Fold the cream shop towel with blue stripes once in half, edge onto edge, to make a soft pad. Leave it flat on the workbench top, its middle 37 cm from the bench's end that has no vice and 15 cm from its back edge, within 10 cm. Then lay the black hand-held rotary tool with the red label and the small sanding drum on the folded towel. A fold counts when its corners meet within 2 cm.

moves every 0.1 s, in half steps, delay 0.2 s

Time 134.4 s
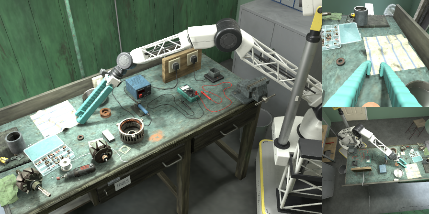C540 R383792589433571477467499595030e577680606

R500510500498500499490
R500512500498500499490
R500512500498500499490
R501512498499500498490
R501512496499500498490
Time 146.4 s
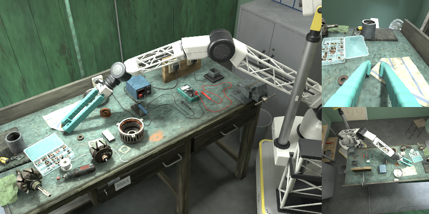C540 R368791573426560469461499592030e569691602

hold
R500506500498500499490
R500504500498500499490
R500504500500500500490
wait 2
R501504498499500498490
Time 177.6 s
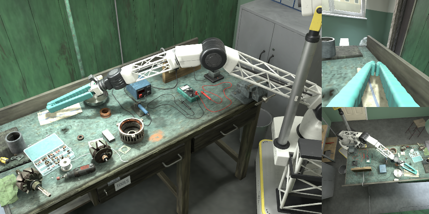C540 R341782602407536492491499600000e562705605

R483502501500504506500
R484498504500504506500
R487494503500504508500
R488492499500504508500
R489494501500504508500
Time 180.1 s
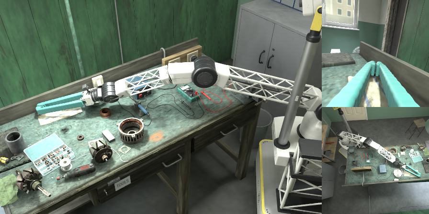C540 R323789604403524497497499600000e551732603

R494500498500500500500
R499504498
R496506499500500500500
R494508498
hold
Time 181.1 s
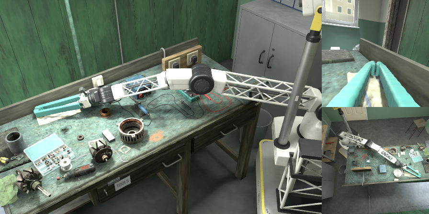C540 R320791604403524497497499600000e549741603

R502496499498494501500
R504486499498490501500
R506476500498488501500
R509472505496490499500
R514474510495490496500
R501498504500500500500
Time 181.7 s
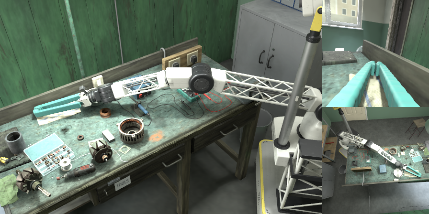C540 R320788601403523491491500600000e549739605

hold
R500500506
hold
hold
R502494499
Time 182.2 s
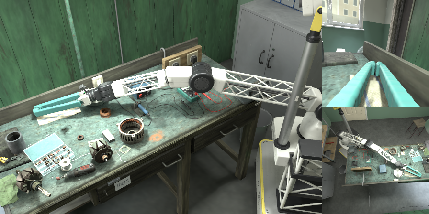C540 R320788601403523491491500600000e549739606

R502490492
R503486490
R504486487
hold
R504494487
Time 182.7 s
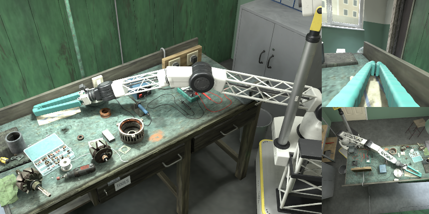C540 R320786602403523491491500600000e550738605

R506494487
R510490488
R513488504
R520484510
R528482510500498500500
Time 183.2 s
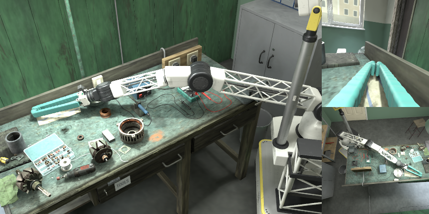C540 R318787599403524491490501600000e550735604

R533482507501496498500
R538486504501494496500
R542488497501492496500
R545490496502492494500
R549496495503490490500
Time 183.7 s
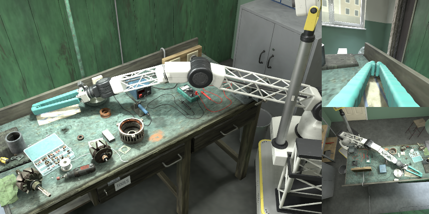C540 R320783600404526488487500599000e553727606

R552498494503490488500
R555498495501488488500
R557498491502486486500
R559494490502486484500
R562496486502484484500
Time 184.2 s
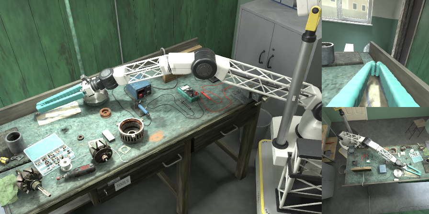C540 R330780599408533481479499598000e557716610

R567496483504484485500
R568496480504484485500
R568494471504486485500
R568498471504486485500
R562496472504488485500
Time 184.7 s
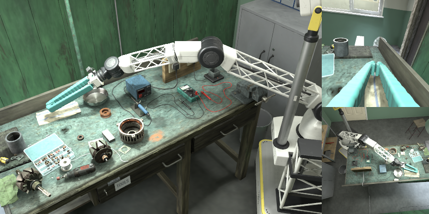C540 R349777595416545471467499594000e564702613

R556498476504488485500
R553500475504488487500
R552496479503490488500
R547488480503490490500
R545490481503490490500
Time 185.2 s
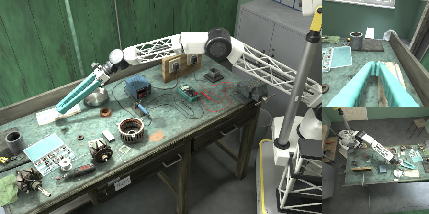C540 R362776589423553466459499591000e570691612

R537492486502492492500
R531494486502494492500
R529494487502494492500
R524496490
R519496493501496496500
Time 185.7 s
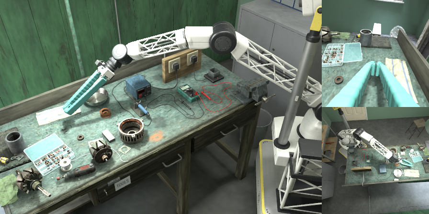C540 R373774584429559463453500589000e574686612

R514496494
hold
R504496499
hold
hold
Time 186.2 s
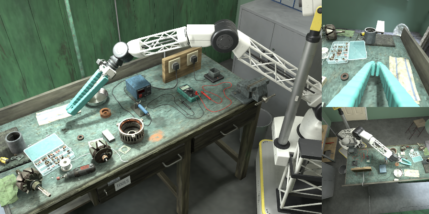C540 R376774583430561462452500588000e575684612

R500498500
hold
R500498500
R498496501
R496494501
hold
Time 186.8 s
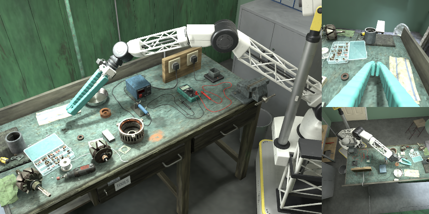C540 R375773583430561462452500588000e575684612

hold
hold
R503498497502498501528
R505496495504494501500
R508494492504492501500
R511494491505490504500
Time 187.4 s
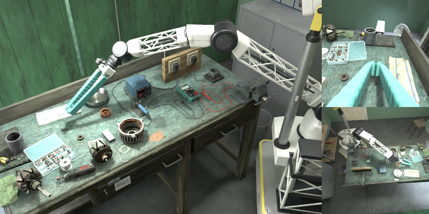C540 R375773583431561461450499587001e574685612

R513494485505486504500
R515492483507484504500
R518494480509482505500
R521488477509478507500
R524488474510476507500
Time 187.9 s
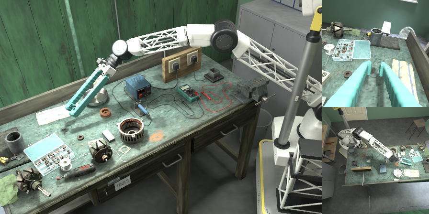C540 R378772580433561457442493581028e575684612

R525490472512472508500
R528488466512470508500
R527488470512468508500
R530488467514468508500
R530488467514468510500
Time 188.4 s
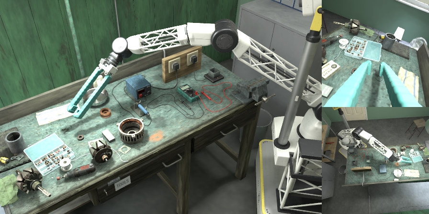C540 R384769572440562450426480564028e574685613

R531486465512468510500
R530488469512468508500
R530492467514468508500
R531492465514468508500
R533496465512468508500
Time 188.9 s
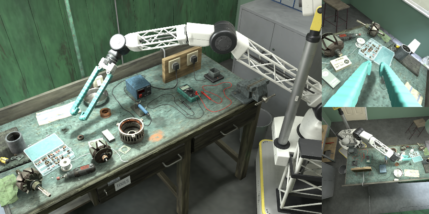C540 R393766563451565442413465534028e573687612

R533500465512468508500
R533502464514468508500
R536504460514468508500
R537510458512468508500
R537514458512468508500
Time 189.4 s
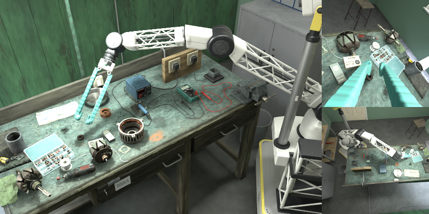C540 R400766554461569439411456507028e570692608

R534514460512468508500
R534514462512470508500
R533516465512474508500
R532512467511478505500
R528508473509480505500
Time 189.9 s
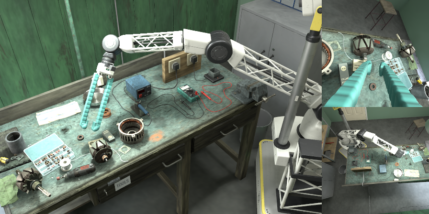C540 R409770544472574439417450477028e567695603

R523508477507482504500
R518510480506484502500
R515506483506488502500
R512506487504490501500
R509502490503494503500
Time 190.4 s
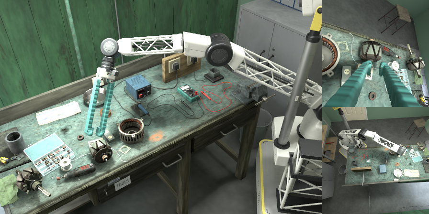C540 R415773537479578441424449460028e566697599

R505502495
R504496499500498500500
hold
hold
R501498498
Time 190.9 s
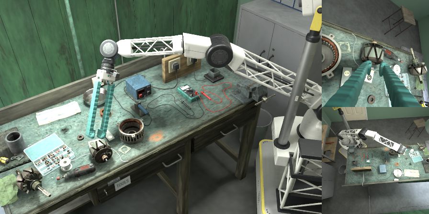C540 R416774536480578441426449456028e566697598

hold
R502500499
R500508500
R501514498
R500518500500498500500
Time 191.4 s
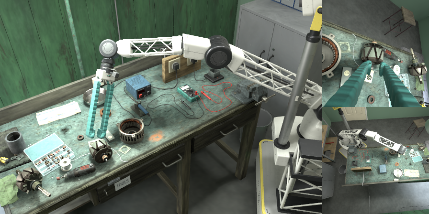C540 R416775536481578441426449456028e566698598

R501522498500496500500
R499526498498496499500
R500522494
R504516493496496499500
R508510488496496499500
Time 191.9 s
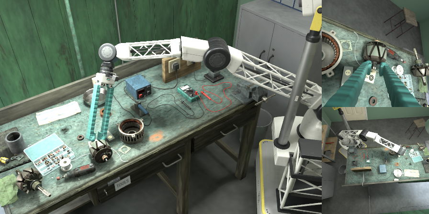C540 R416781535482578440427449455028e564701598

R507506490496496499500
R510502486496498499500
R511502482496498499500
R512500480496496499500
R509500482
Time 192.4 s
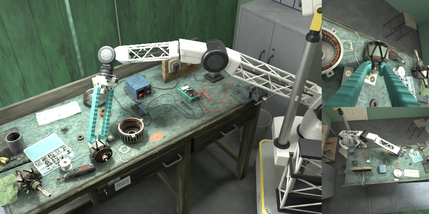C540 R417782534484576437427448456028e563703599

hold
hold
hold
R500504494499502502500
R496502499499504502500
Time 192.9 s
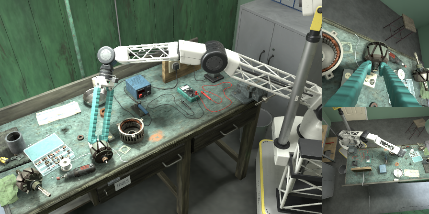C540 R418782533486575436428448454028e561706599

R494498507499506502500
R493494509498506499500
R496490507499506498500
R496492507497508495500
R499488504496510493500
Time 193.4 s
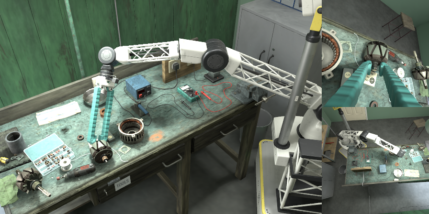C540 R417782534484575436426448457028e562704600

R501486502496514491500
R502488501496516486500
R504488499494518486500
R502492501494518484500
R502490494494518484500
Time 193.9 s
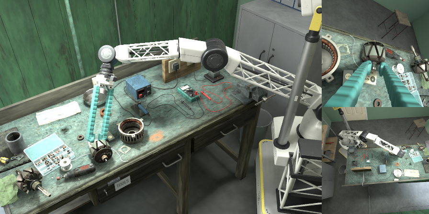C540 R416780535484574435417454468028e563703601

R500494494494518484500
R502492494494518484500
R503490497494518484500
R505488495494518484500
R507486496494520484500
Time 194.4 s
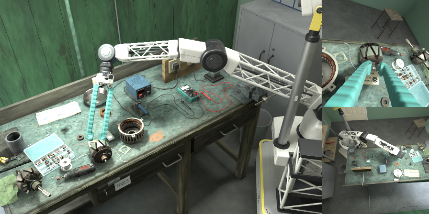C540 R415779535484573434407467486028e562704602

R509484496494520484500
R509484496494518484500
R509486498494518484500
R507488498494518484500
R505490497492518483500
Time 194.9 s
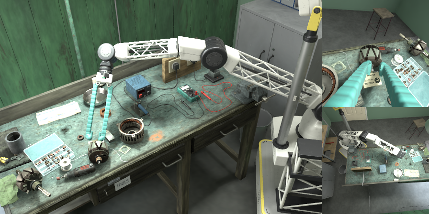C540 R416777535484572433402480502028e564700602

R502498499493520481500
R497502503495520482500
R491504502494518484500
R496500499492518483500
R502492501492518483500
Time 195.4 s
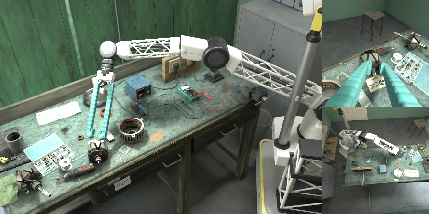C540 R417774534483571432402496520028e563703602

R504488499494518484500
R504486499494518484500
R505488497494518484500
R502492499494518484500
R500494500496516486500
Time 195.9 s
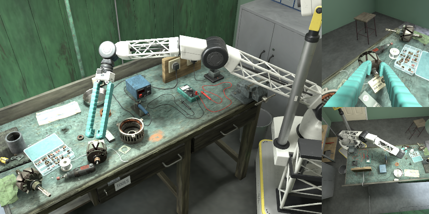C540 R416772534483570430408514537028e564701603

R498498501496514486500
R500494500495512488500
R502494499496510493500
R502494499497508495500
hold
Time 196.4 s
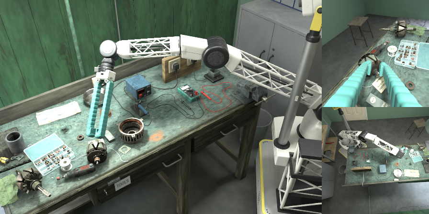C540 R416771534482569430416526547028e564700603

hold
hold
hold
hold
R501498498499500502540
R501496496499498504540
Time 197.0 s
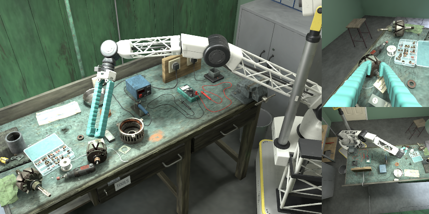C540 R416771534481569430417527549028e565699603

R502494494498498508540
R502494494497498510540
R504490493497496512540
R505488491496496513540
R503488488495496517540
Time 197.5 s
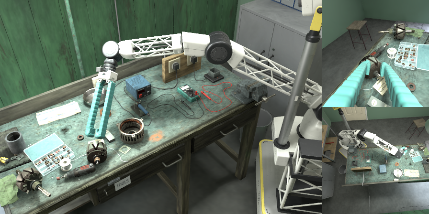C540 R416770532478566428414522546045e568694604

R502488486495494519540
R503490482495494519540
R504492478493494517540
R509494469494496515540
R509498461497496512536
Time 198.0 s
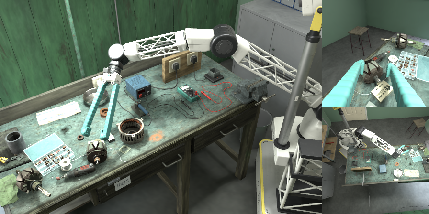C540 R417768528472556422409509540094e573685604

R510502457497498510500
R508510463498498506500
R507522475499498504500
R503528482
R501532490499500502500
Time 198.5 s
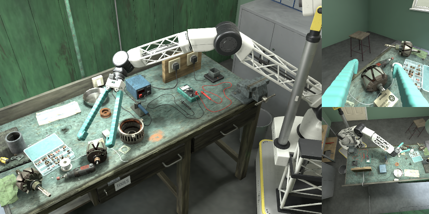C540 R419771518469553421408504538126e576682600

R500536494
R501536498
R499536498
R501532496
R501530496
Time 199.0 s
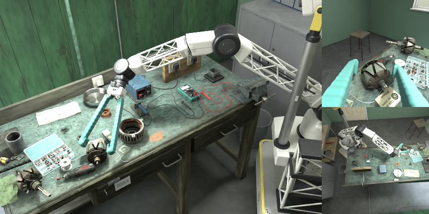C540 R419780517469552421408504538126e574684600

R501524498
R500518500
R501508498
hold
hold
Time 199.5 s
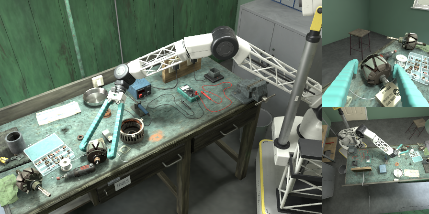C540 R419785517469552421408504538126e572687599

hold
R496502499500500500460
R495504496500500500460
R497504497500500500460
hold
R500498500
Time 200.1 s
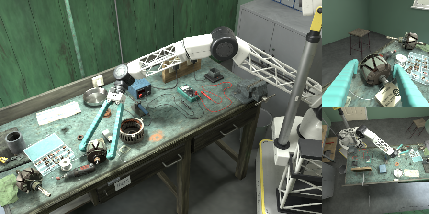C540 R418786516469553421408504538126e572688599

R500498500500500500460
R502500499500500500460
R502500499500500500490
R501500498500500500490
R500498500500500500490
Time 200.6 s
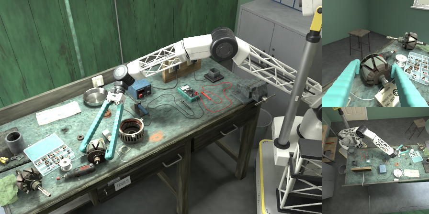C540 R418786516469552421408503538112e572688599

R502496501
R502494501
R501490498
R501486498
R502482499
R502480501
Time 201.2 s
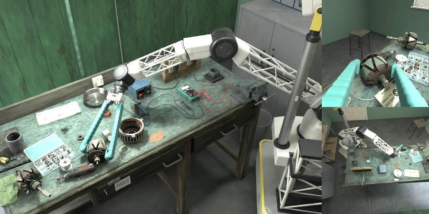C540 R418786516469553421408504538112e572688599

hold
hold
R504484499
R506488500
R513490499501498502500
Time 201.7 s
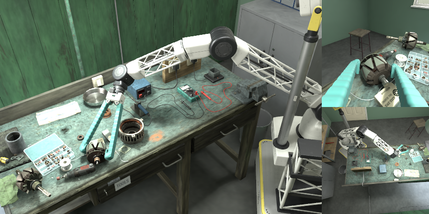C540 R417786516470552420408505538112e573686599

R518490501502496501500
R527492501500492500500
R532492503498494499500
R537492502498494499500
R543492502499494498500
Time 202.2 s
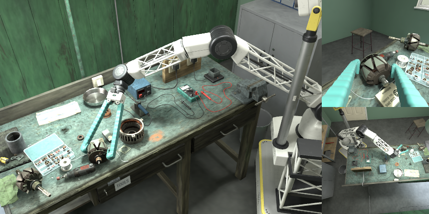C540 R420786516471552419406501534111e574684599

R541492501499494498500
R539492501499494498500
R537492500499492498500
R535492501498492499500
R531492502498494499500
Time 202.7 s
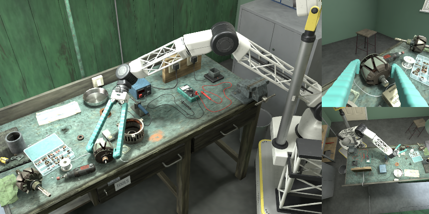C540 R428786517476551418404500528111e577680600

R531492502499494498500
R533494501499494498500
R533494501499492498500
R533494501499492498500
R533494501499494498500
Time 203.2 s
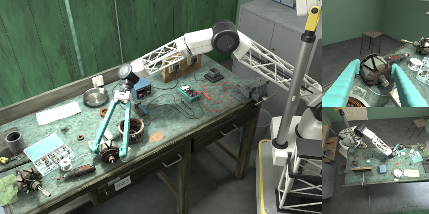C540 R434786517480550416403499523111e578679601

R531494500498494499500
R533494501498494499500
R533494501501494498500
R531494500501494498500
R531494500499492498500
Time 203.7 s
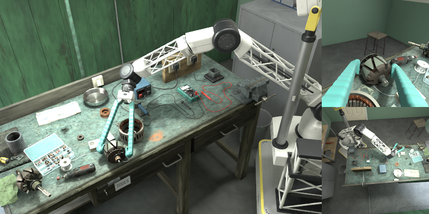C540 R441786516484550415402497517111e579677602

R529494500499494498500
R522494502499496498500
R520496502499496498500
R514496502
R508496500500498500500
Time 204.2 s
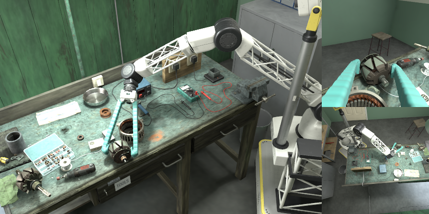C540 R447785516488549414401497512111e579677603

R506496502
hold
hold
R501496502
R501498504
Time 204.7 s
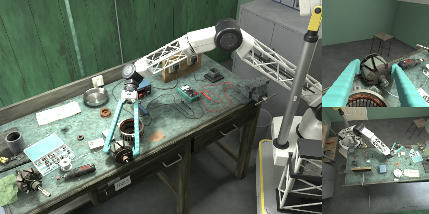C540 R448785516489549414401496511111e579678603

R500500506
R500502506
R500502508
R498504508
hold
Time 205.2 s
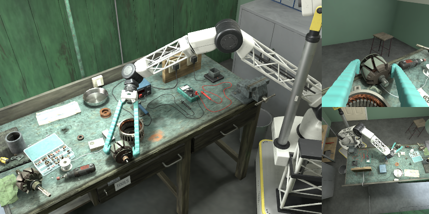C540 R448785516489549414401497511111e577680603

hold
R500504508498500499515
hold
R499504510
hold
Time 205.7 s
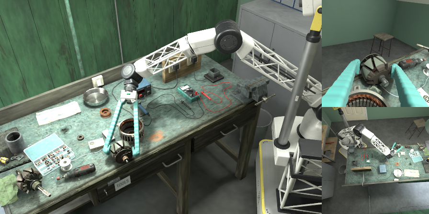C540 R448786516489549414401497511114e577681603

R502498499
hold
R502500494
R501500496
hold
